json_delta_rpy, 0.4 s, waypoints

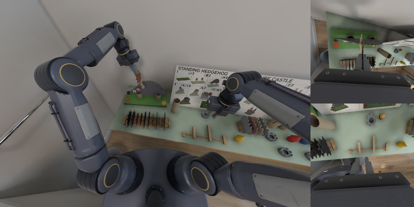R 294 -283 226, 0 0 -100, -19 -98 0, 16. L 570 117 276, -3 -31 -95, -9 -95 31, 2. Base. Head 0 54. Camera 45 -1 682, 58 0 -82, 0 -100 0

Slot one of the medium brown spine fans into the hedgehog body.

{"right": {"position": {"x": -0.4, "y": -0.1, "z": 0.1}, "rotation": {"roll": 0.1, "pitch": 0.0, "yaw": 0.0}}, "left": {"position": {"x": 15.2, "y": -13.8, "z": -19.9}, "rotation": {"roll": -1.2, "pitch": -0.4, "yaw": 0.5}, "grip": 0.00}, "base": {"forward": 0.0, "left": 0.1, "turn_left": 0.0}, "head": {"pan": -0.1, "tilt": -0.1}}
